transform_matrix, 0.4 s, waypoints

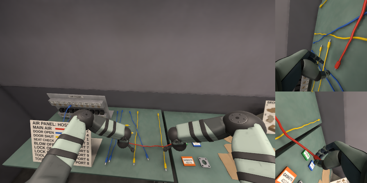R 485 -237 959, 0 -45 -89, 100 1 0, 9, tips 12 28 105, 20 49 106, 5 50 105, -8 36 47. L 503 166 888, 6 41 -91, -99 15 0, 15, tips 13 -20 104, 13 -59 106, 5 -36 62, -9 -34 55. Base. Camera 144 9 1595, 81 9 -58, 11 -99 0
right matrix: -0.007 1.000 0.000 0.485 0.891 0.007 -0.455 -0.237 -0.455 -0.004 -0.891 0.959; gripper: 0.009; thumb: 0.012 0.028 0.105; index: 0.020 0.049 0.106; middle: 0.005 0.050 0.105; ring: -0.008 0.036 0.047
left matrix: -0.134 -0.989 0.057 0.503 -0.902 0.146 0.407 0.166 -0.411 0.004 -0.912 0.888; gripper: 0.015; thumb: 0.013 -0.020 0.104; index: 0.013 -0.059 0.106; middle: 0.005 -0.036 0.062; ring: -0.009 -0.034 0.055
base: 0.000 0.000 0.000

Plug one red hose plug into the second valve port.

right matrix: -0.007 1.000 0.000 0.485 0.890 0.006 -0.455 -0.237 -0.455 -0.004 -0.890 0.959; gripper: 0.000; thumb: 0.014 0.040 0.101; index: 0.018 0.041 0.103; middle: 0.005 0.047 0.104
left matrix: -0.114 -0.990 0.086 0.503 -0.909 0.139 0.394 0.166 -0.401 -0.033 -0.915 0.832; thumb: 0.012 -0.020 0.104; index: 0.013 -0.060 0.106; middle: 0.005 -0.037 0.062
